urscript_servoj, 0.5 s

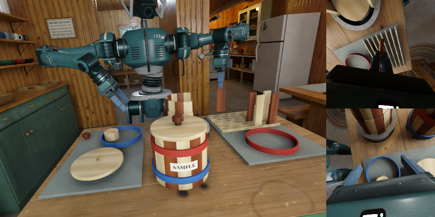R joints 86 53 -95 107 -72 58 137, 441 -118 170, -1 55 -84, 100 1 0, 110. L joints 105 69 -106 116 94 -87 -78, 399 311 199, 0 1 -100, -83 56 1, 8. Torso joints 482. Base. Camera 1155 -17 372, -95 7 -32, 10 99 -8
servoj([1.5038, 0.9173, -1.6526, 1.8640, -1.2599, 1.0044, 2.3827]) # right
rq_move(0) # right
servoj([1.8318, 1.2001, -1.8421, 2.0220, 1.6358, -1.5129, -1.3640]) # left
rq_move(236) # left
set_torso([0.482])
set_base([0.000, 0.000, 0.0000])

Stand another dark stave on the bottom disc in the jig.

servoj([1.5031, 0.9174, -1.6532, 1.8654, -1.2617, 1.0024, 2.3837]) # right
servoj([1.8014, 0.9388, -1.8139, 2.0198, 1.6581, -1.4651, -1.3755]) # left
rq_move(255) # left
set_torso([0.483])
